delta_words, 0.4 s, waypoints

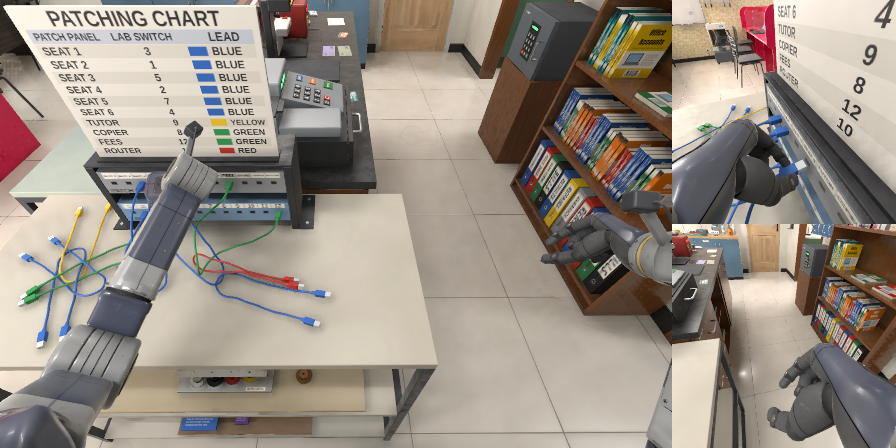R 371 436 345, -45 85 28, 53 0 85, 15, tips 15 25 124, 15 68 125, 6 43 74, -10 40 66, -22 39 59. L -357 500 569, 0 81 58, 100 6 -8, 1, tips 18 -37 124, 16 -61 125, 7 -45 63, -10 -43 55, -22 -42 50. Base. Head 0 47. Camera 1494, 0 73 68, 100 0 0

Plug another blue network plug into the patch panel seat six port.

R right 0 tipaway 0t500500500i500499500m500500500r500500500l500500500 L away 2 tipaway 0 close 1t499488496i502512496m500500500r500500500l501500500 B500500500 E499500
